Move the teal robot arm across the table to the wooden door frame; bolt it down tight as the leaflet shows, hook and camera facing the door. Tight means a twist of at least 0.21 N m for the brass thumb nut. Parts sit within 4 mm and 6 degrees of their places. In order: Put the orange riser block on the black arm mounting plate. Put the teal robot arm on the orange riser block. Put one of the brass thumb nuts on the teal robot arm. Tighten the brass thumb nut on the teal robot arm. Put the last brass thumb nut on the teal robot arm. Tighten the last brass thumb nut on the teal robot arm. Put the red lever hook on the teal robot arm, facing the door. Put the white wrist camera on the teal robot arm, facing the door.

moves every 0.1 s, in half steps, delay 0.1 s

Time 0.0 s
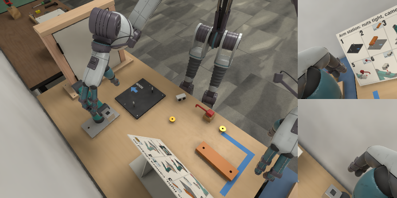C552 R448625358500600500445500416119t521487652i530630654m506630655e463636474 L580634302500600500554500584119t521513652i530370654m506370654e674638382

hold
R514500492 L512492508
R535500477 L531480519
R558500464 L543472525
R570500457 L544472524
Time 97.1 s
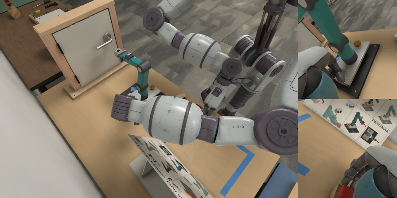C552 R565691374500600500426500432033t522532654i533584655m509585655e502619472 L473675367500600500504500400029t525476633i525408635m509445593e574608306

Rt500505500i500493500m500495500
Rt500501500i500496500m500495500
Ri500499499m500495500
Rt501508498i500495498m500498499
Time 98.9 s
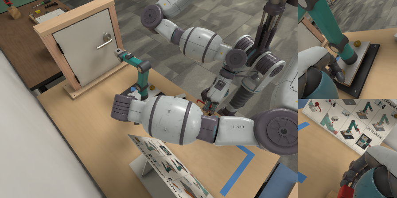C552 R566680375500600500426500432022t521536653i534578655m509580654e499615470 L473675367500600500504500400029t525476633i525408635m509445593e574608306

R440436530e459444548
R433428538e456434558
R427422540e457428568
R428422542e462428574
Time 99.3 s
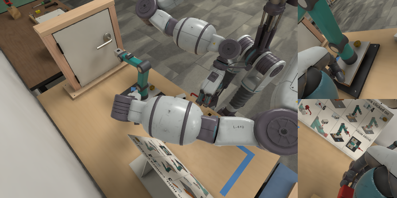C552 R555668380500600499426499432022t521536653i534578655m509580654e492606479 L473675367500600500504500400029t525476633i525408635m509445593e574608306

R428424542e467424577
R430422543e473424578
R431420542e477422577
R433420541e483424578
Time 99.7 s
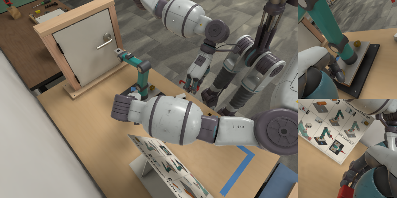C552 R543655387500600499426499432022t521536653i534578655m509580654e485591495 L473675367500600500504500400029t525476633i525408635m509445593e574608306

R430420538e489424580
R429422539e499424582
R428428542e503426587
R427430543500502500500e510430589
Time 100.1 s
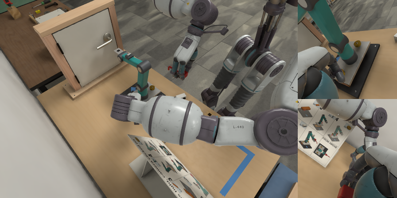C552 R527636396500600499426499432022t521536653i534578655m509580654e483575512 L473674367500600500504500400029t525476633i525408635m509445593e574608306

R422434544e517436592
R418438545e523440594
R413446549e531448593
R409452549e537456591
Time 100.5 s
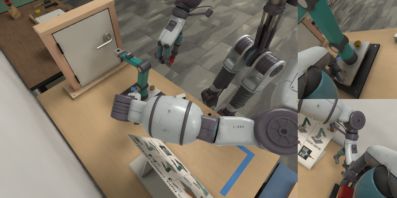C552 R511623405500600499426499433022t521536653i534578655m509580654e486562531 L473674367500600500504500400029t525476633i525408635m509445593e574608306

R407460551e541464587
R406468552e542472579
R404476553t505524492i497485495e542480572
R401482556e539484566
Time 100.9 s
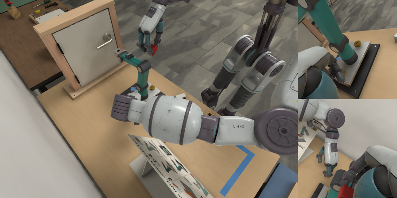C552 R493614416500600500426500433022t521536653i534578655m509580654e494554549 L473674367500600500504500400029t525476633i525408635m509445593e574607306

R400484557e539486559
R402486560e537490550
R402488557e532492541
R404496556e527494534
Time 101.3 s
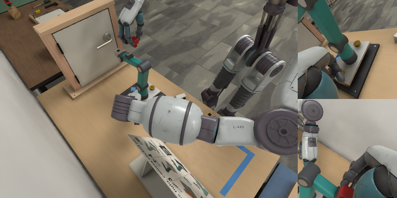C552 R475612426500600500426500433022t522536653i534578655m509579654e501551561 L473675367500600500504500400029t525476633i525408635m509445593e574608306

R409516549
R420536544
R448554528
R476558514
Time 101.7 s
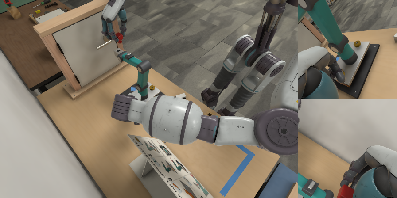C552 R454614437500600500426500433022t522536653i534578655m509579654e506551566 L473675367500600500504500400029t525476633i525408635m509445593e574608306

R495540504
hold
hold
hold
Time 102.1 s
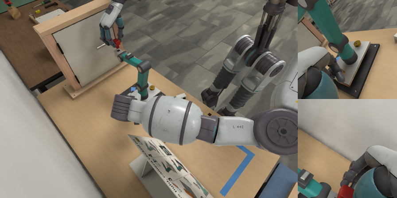C552 R451622439500600499426500433022t522536653i534578655m509579654e506554567 L473675367500600500504500400029t525476633i525408635m509445593e574608306

R503506498501506502500
R502512496503510500500
R501518494
R500520497
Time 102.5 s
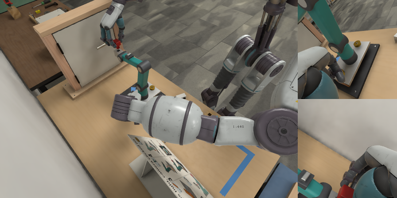C552 R451623439499600500424500436022t522536653i534578655m509579654e506555566 L473675367500600500504500400029t525476633i525408635m509445593e574608306

R502520499
R500518500
R500510500t503524493m500490496
hold
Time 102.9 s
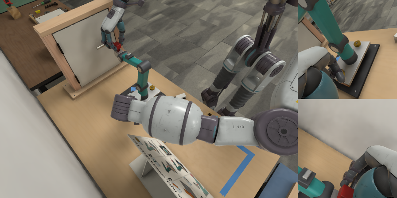C552 R451626438500600501423500436022t522536653i534578655m509579654e505557565 L473675367500600500504500400029t525476633i525408635m509445593e574608306

hold
hold
hold
R500510500500498500500e499494498
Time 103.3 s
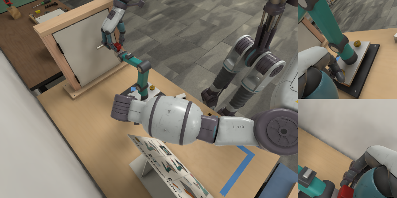C552 R451627438500600501423500436022t521536653i534578655m510579654e505557565 L473675367500600500504500400029t525476633i525408635m509445593e574608306

R500518500500494500500
R499522498500492500500
R499522498500492500500
hold
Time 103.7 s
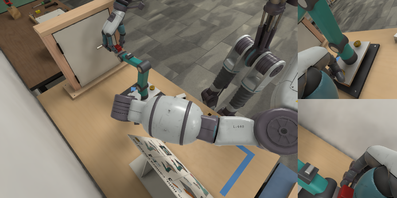C552 R451630438499600501426500433022t521536653i534578655m510579654e505557565 L473675367500600500504500400029t525476633i525408635m509445593e574608306

R500506500
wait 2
R502504499t503519495i498489497m499493497
Rt501506499i499496499m500498499
R502504499502498499500t500499500i500501500m500501500
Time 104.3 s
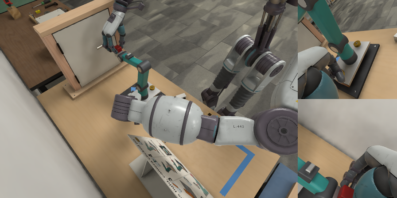C552 R451631438499600500426500432023t521535653i533578655m509579654e505557565 L473675367500600500504500400029t525476633i525408635m509445593e574608306

hold
Ri500501500m500501500
Rt500499500m500501500
Rt501497500i500503500m500503500
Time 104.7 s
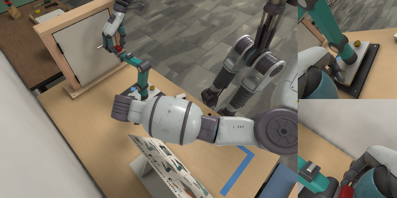C552 R451631438500600501427501432026t521533654i534580655m509581654e505557564 L473675367500600500504500400029t525476633i525408635m509445593e574608306

R502494499t501499500i500502500m500501500
R512472486504500502500t501496500i500506500m500504500
R524446469508500504500t500495499i500508499m500507500
R545436444513500507500t500492499i500510499m500510500
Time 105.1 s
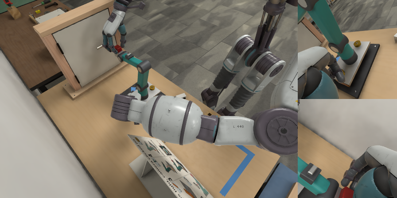C552 R453628437499600502427501432033t522530654i534584655m509584654e504556564 L473675367500600499504499400029t525476633i525408635m509445593e574608306

R564442426519500508500t500490500i500510500m500511500e447474427
R575450417525498508500t500489500i500510500m500511500e436470403
R574454416526498510500t500489500i500510500m500512500e433466390
R572456417526498510500t500489500i500511500m500511500e436464377
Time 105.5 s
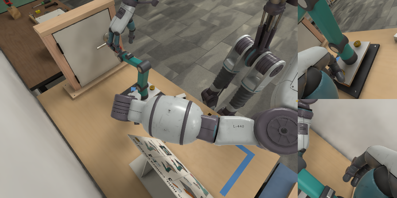C552 R465616423493599515427506432058t521519653i534597655m509598654e495552551 L473674367500600500504500400029t525476633i525408635m509445593e574608306

R572456417525498508500e440460366
R575460417525498508500t500496500m500503500e448460357
R580476418521498507500e457468353
R588504427515502503500e468488367
